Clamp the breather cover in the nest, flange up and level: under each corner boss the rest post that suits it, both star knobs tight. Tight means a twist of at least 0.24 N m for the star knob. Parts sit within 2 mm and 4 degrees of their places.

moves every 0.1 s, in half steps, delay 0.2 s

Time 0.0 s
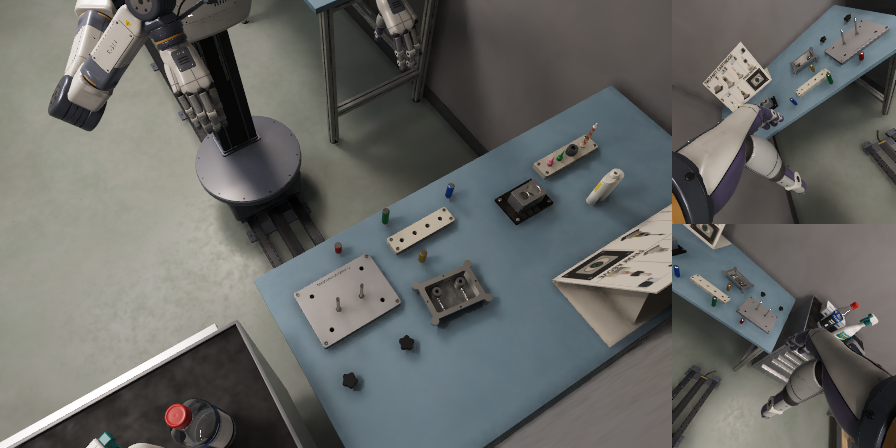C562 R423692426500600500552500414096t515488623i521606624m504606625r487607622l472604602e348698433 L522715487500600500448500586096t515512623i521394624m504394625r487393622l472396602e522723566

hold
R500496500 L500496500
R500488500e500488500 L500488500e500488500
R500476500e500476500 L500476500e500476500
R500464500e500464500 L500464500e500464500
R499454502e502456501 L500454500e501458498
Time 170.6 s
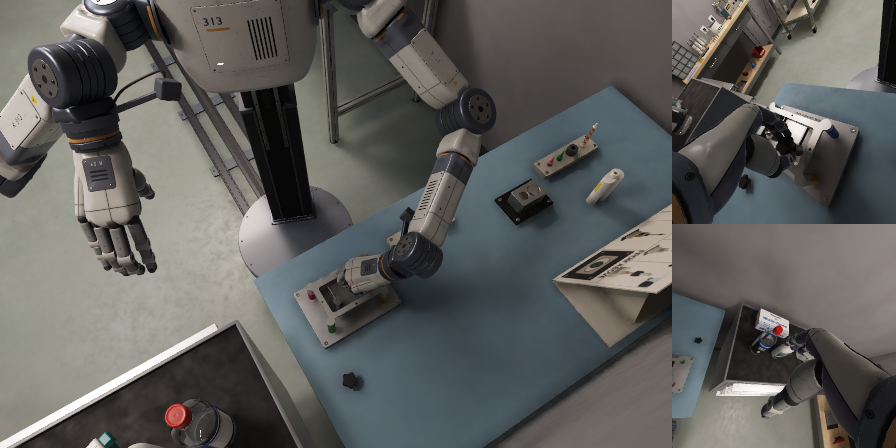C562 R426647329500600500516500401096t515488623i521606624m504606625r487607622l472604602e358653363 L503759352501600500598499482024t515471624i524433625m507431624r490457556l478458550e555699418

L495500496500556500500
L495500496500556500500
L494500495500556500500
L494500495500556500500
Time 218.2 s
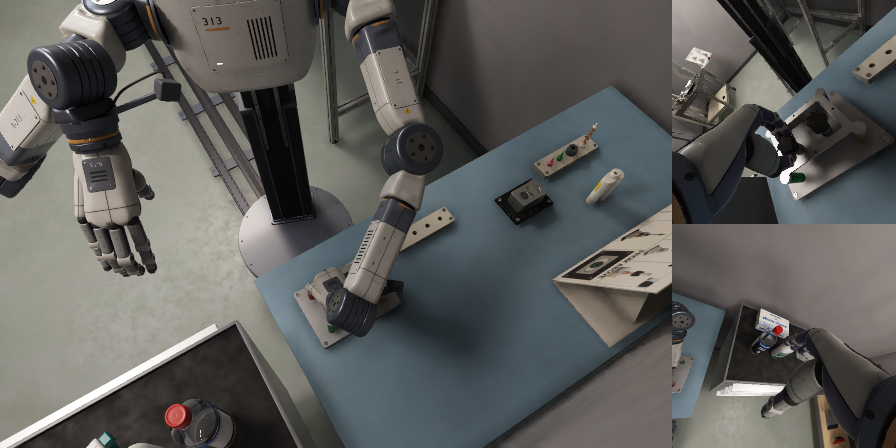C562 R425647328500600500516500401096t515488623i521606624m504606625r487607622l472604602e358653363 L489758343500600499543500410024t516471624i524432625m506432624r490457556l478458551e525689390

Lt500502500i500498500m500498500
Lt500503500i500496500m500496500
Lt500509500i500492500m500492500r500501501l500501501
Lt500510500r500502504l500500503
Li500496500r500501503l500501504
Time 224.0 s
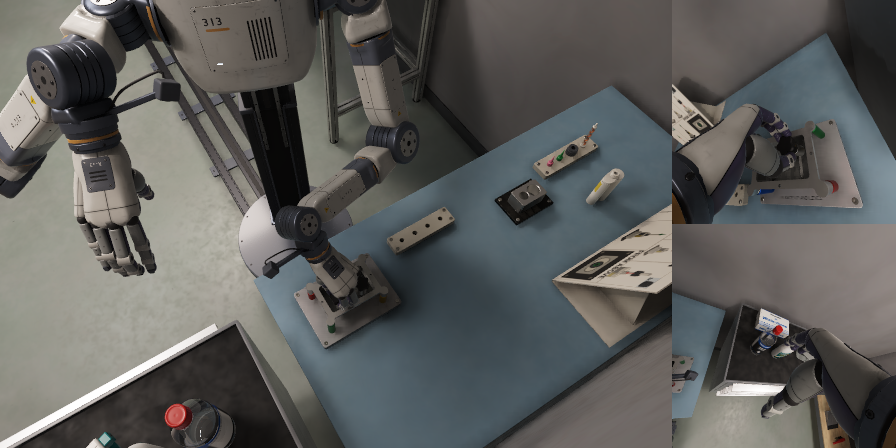C562 R425647329500600500516500401096t515488623i521606624m504606625r487607622l472604602e358653363 L488758343501600500435501576024t515472624i524433626m505432625r490459557l479460552e525724425

L502502501499580502500e585466517
L500502500500580500500
L501502498502580501500r499499499l500499499
L503502499502578501500
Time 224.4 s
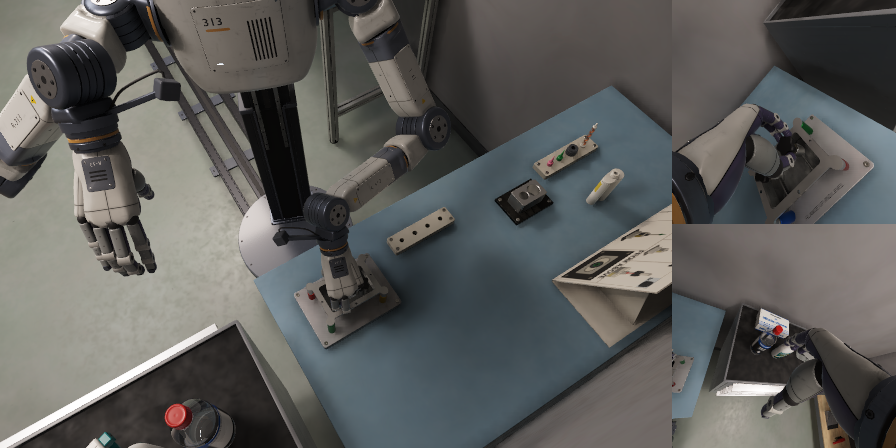C562 R425647329500600500516500401096t515488623i521606624m504606625r487607622l472604602e358653363 L488758344501600499488501599024t515472624i524433626m505432625r490458557l478459552e542717429

L503502499502580501500
L501502498502580501500
L501502498501578503500
L501502498499578502500
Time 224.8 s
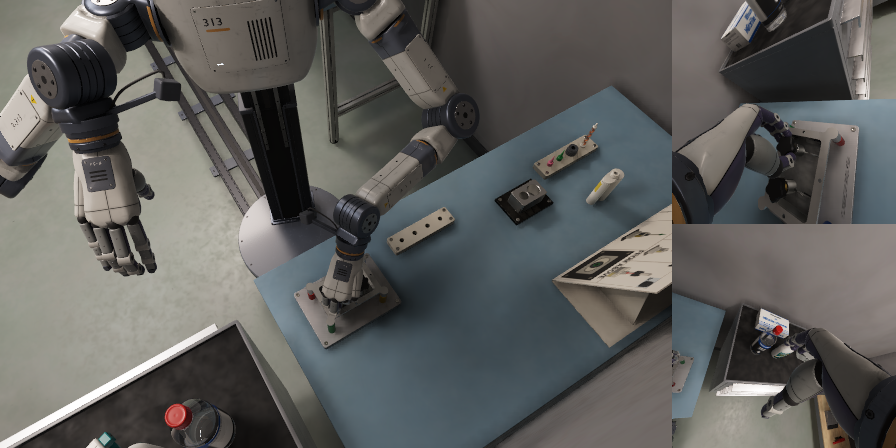C562 R425647329500600500516500401096t515488623i521606624m504606625r487607622l472604602e358653363 L488758344501600500545499590024t515472624i524433626m505433625r490458556l478458551e554707427

L501502498500580500500
L501502498500582500500
L499502497502580501500
L499502497502580501500
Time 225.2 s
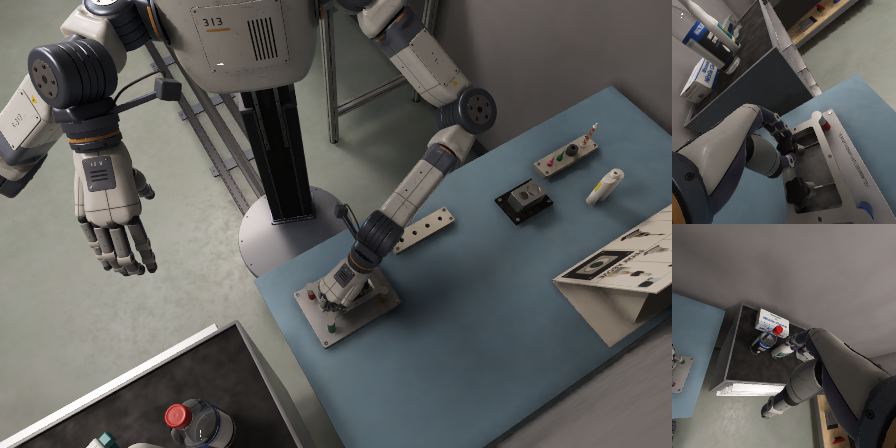C562 R425647329500600500516500401096t515488623i521606624m504606625r487607622l472604602e358653363 L489758344501600499586500551024t515472624i524433626m505433625r490458556l478458551e557699420

L499502497502580501500
L499502497501580498500
L499502497501580498500
L497502497503582499500
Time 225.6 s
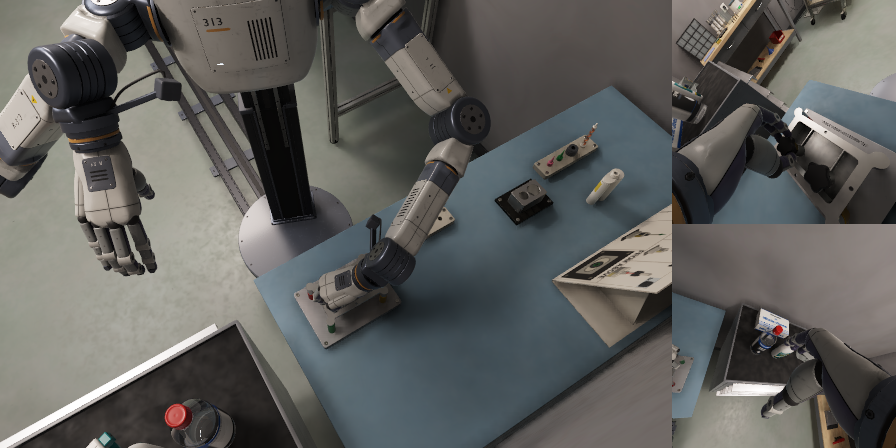C562 R426647329500600500516500401096t515488623i521606624m504606625r487607622l472604602e358653363 L489758343500600499600500496024t515472624i524433626m505433625r490458556l478458551e550697409

L497502497503582499500
L496502498501582498500
L496502498501580498500
L496502498501578498500e431474449
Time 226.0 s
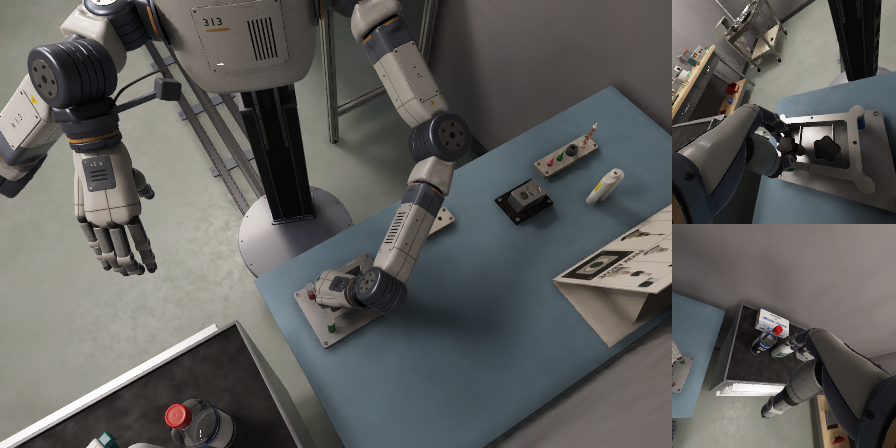C562 R426647329500600500516500401096t515488623i521606624m504606625r487607622l472604602e359653363 L489758343499600499581500442024t516472624i524433626m505433625r490458556l478458551e537694398

L496502498501564498500
L496502498501548498500
L496502498501528498500
Lt499479493r500499500
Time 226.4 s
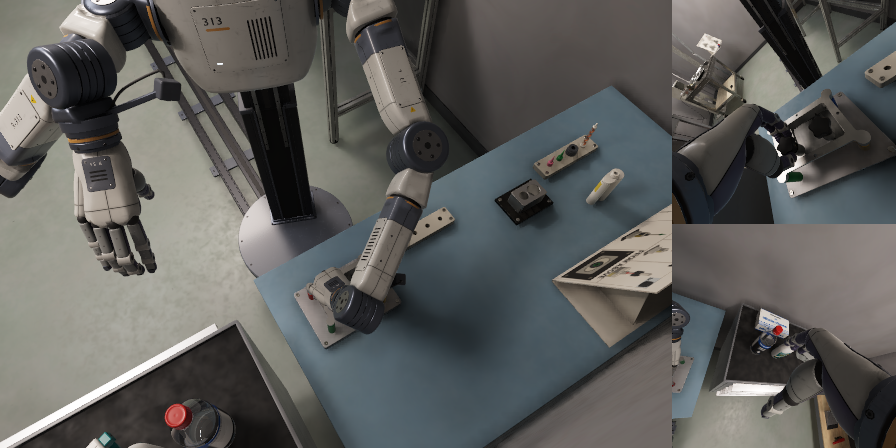C562 R425647329500600500516500401096t515488623i521606624m504606625r487607622l472604602e358653363 L489758343499600499547500412024t516472624i524433626m505433625r490458556l478458551e527689390

hold
hold
Lt499489497i499506498m500504499
Lt501500500i500500501m500501500r500501500
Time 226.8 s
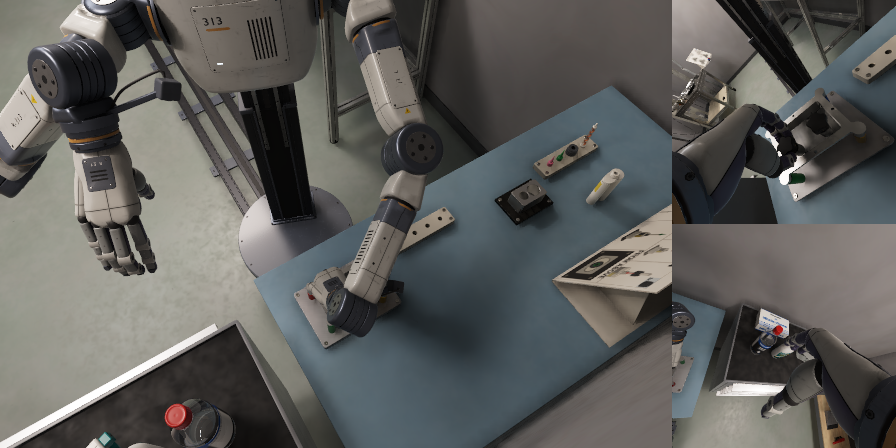C562 R425647329500600500516500401096t515488623i521606624m504606625r487607622l472604602e358653363 L489758343499600500543500410024t516472624i524433626m505433625r490457556l478458551e525689389

Lt500502500i500498500m500498500
L498502499501500498500t500504500i500496500m500496500
Lt499509500i500491499m500490500r500501502l500501501
Lt499510500i499490499r500503503l501503503
L499500502t499507500i500495499m501495500r500501506l500501504
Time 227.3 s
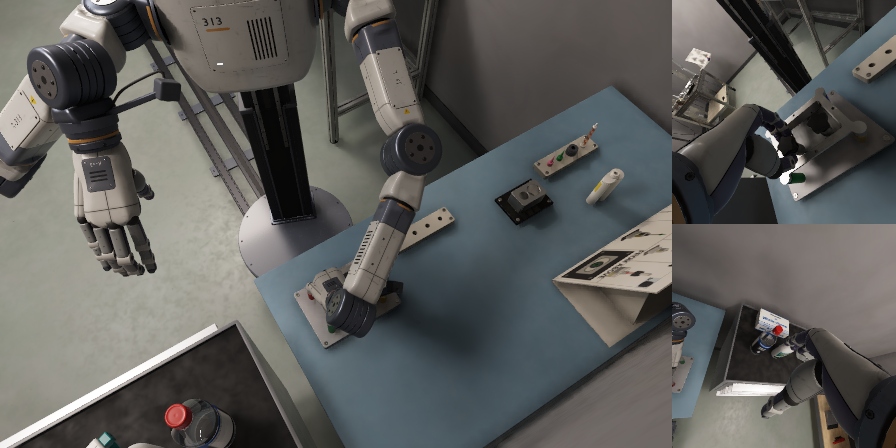C562 R425647328500600500516500401096t515488623i521606624m504606625r487607622l472604602e358653363 L489759343500600500543500410034t516477624i524428626m505428625r490458556l478458551e525689389

Li500499500l501501503
Lr500500503l500499504
Lr500500502l501501504
L500500500500490500500i500501500r500500502l500501504
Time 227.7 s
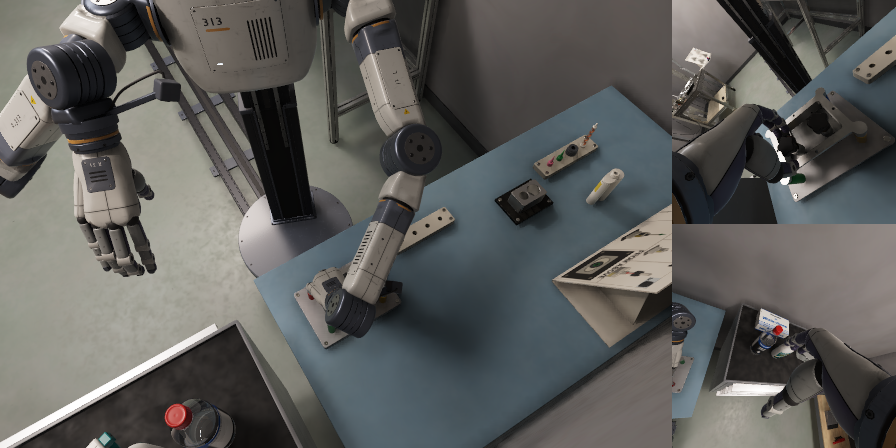C562 R425647329500600500516500401096t515488623i521606624m504606625r487607622l472604602e358653363 L488759343500600500543500410046t515483624i524423625m506423625r490460562l478460555e525689389

L500500500500472500500r500500502
L502500501500448500500r500500502
L502500501500424500500r500500502
L502500501500410500500e577522553
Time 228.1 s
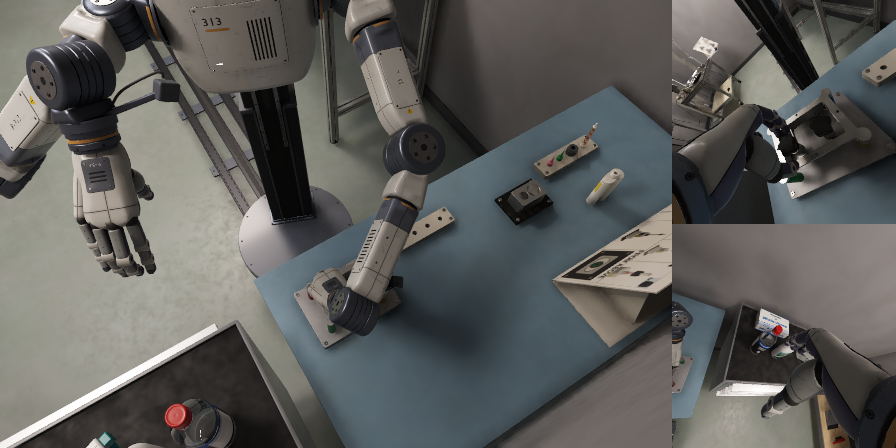C562 R425647328500600500516500401096t515488623i521606624m504606625r487607622l472604602e358653363 L488759343500600500560500420046t515484624i524423625m506423625r490460564l478461559e529691392

L502500501499406502500
L501500503497406501500
L501500503497406501500
L501500503499406502500e561510568
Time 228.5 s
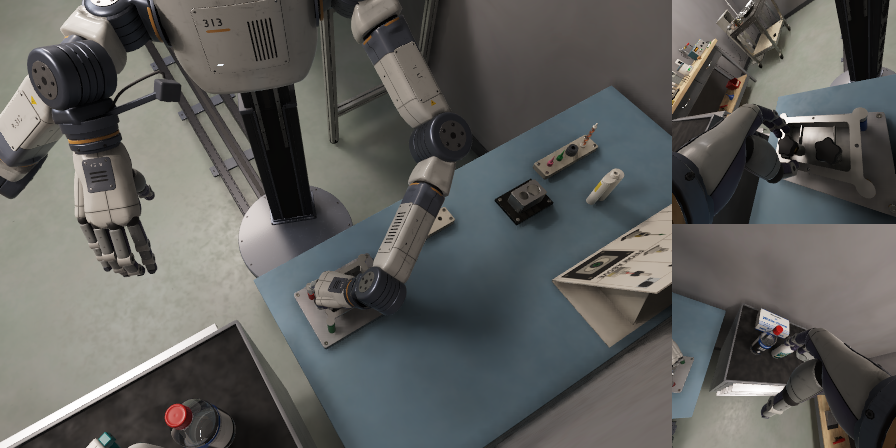C562 R425647328500600500516500401096t515488623i521606624m504606625r487607622l472604602e359653363 L489759343501600500596499474046t515484624i524423625m506423625r490460566l478461559e545696404

L499500502499404502500
L499500502497408501500
L498500504497412501500e524518553
L497500501500414500500
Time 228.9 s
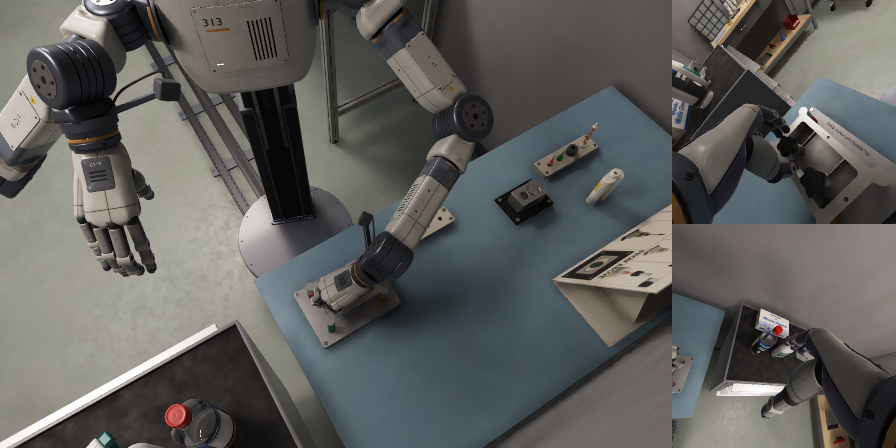C562 R425647328500600500516500401096t515488623i521606624m504606625r487607622l472604602e358653363 L489759343501600500591499541046t515484624i524423625m506423625r490460566l478461559e556697417

L497500501500412500500
L497500501498410499500
L498500499498408499500
L498500499498406499500
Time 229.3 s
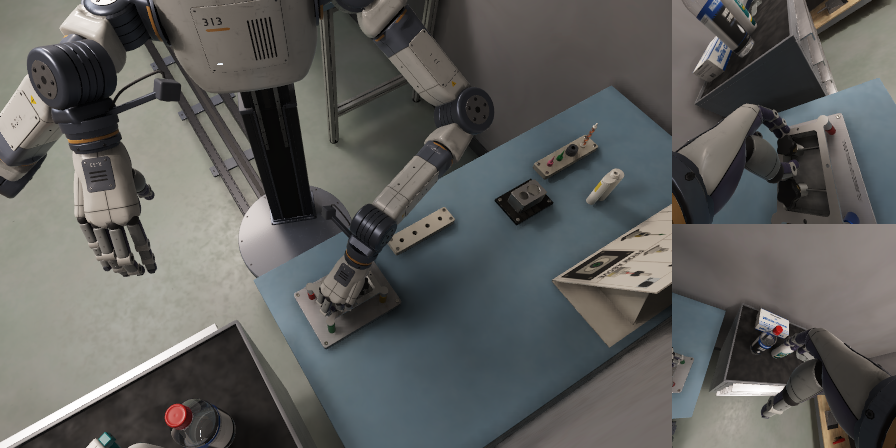C562 R425647328500600500516500401096t515488623i521606624m504606625r487607622l472604602e358653363 L488759344501600501550499587046t515484624i524423625m506423625r490460566l478461559e555704426

L498500499498404499500
L498500499498404499500
L496502498499406497500
L496502498502406496500
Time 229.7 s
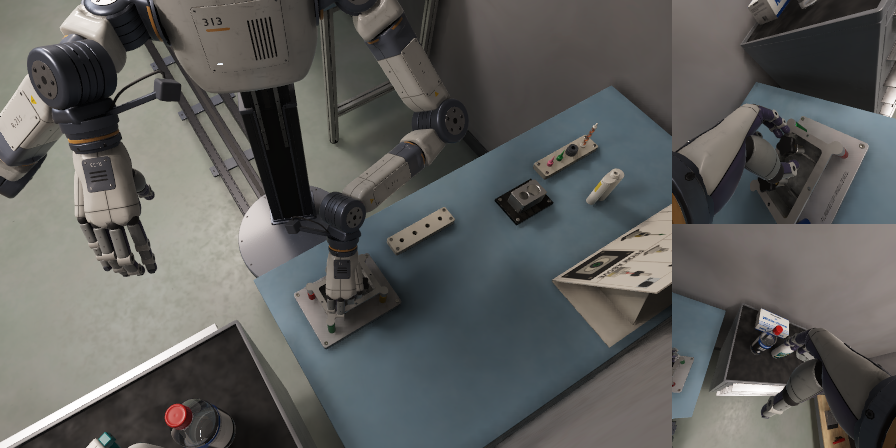C562 R425647328500600500516500401096t515488623i521606624m504606625r487607622l472604602e358653363 L488758344499600500483500599046t515484624i524423625m506423625r490460566l478461559e542717429

L498502499501406498500
L497500501501410498500t500499500i500501500
L497502501501428498500t500492499i499504499m500504499r500500499l501500499e426508470
L497502501502450496500t500498500i500501500m500501500r500500501l501500500
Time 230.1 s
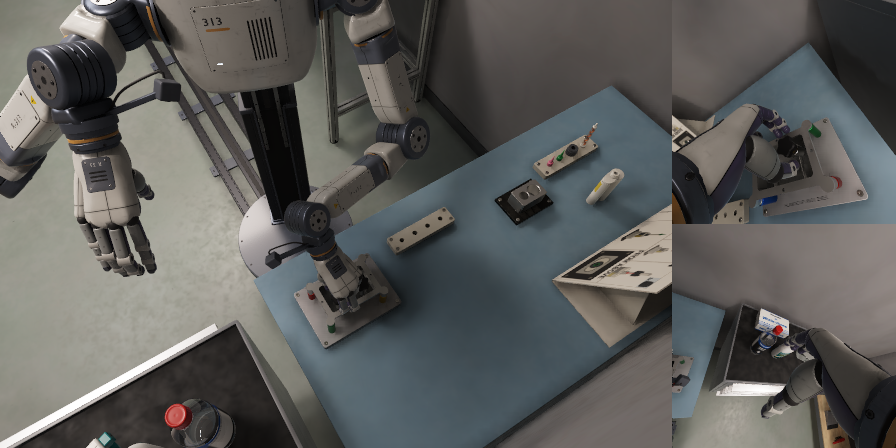C562 R425647328500600500516500401096t515488623i521606624m504606625r487607622l472604602e358653363 L488759343499600499426500567046t515484624i524424625m506423625r490460566l478461559e522724425

L500500500502474496500t500490499i500505499m500505499r500500499l501500499
L499500502503492499500t500502501i500499501m500499501r500500501l500500501
hold
Lt500503501i500499501m500499501
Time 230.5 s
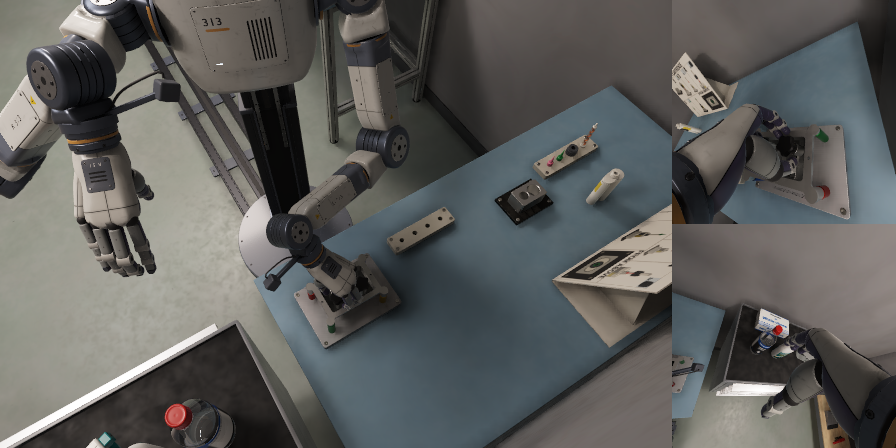C562 R425647328500600500516500401096t515488623i521606624m504606625r487607622l472604602e358653363 L488759343501600500412501548035t515476624i524427625m506427625r490460565l479461559e515724421

L500500500t500494499i500504499m500504499r500500499l500500499
Lt500498500i500502500m500501500r500500499l500499500
Lt500490498i500506499m500505499r500500498l500500499
Lt500497500i500504500m500504500r500500501l500500501
